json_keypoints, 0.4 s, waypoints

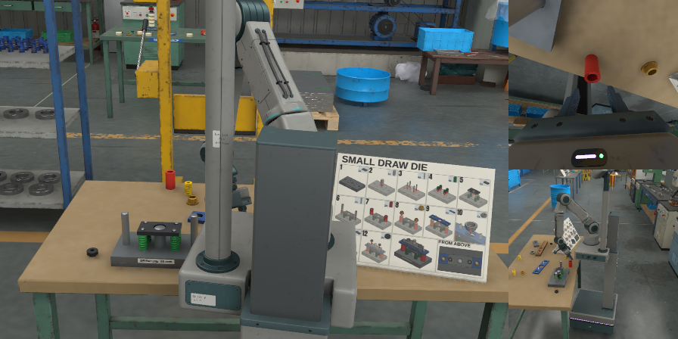R 224 165 101, -35 -31 -88, 67 -74 0, 52. Base. Camera -1068 -55 809, 92 13 -37, 15 -99 3
{"arm": {"points": [265.0, 202.2, 207.1, 199.3, 191.4, 101.0, 247.9, 137.8, 101.0]}, "base": [0.0, 0.0, 0.000]}

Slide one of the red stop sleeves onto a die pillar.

{"arm": {"points": [265.4, 203.5, 155.0, 200.0, 192.7, 48.7, 248.6, 139.2, 48.8]}, "base": [0.2, 0.1, 0.000]}
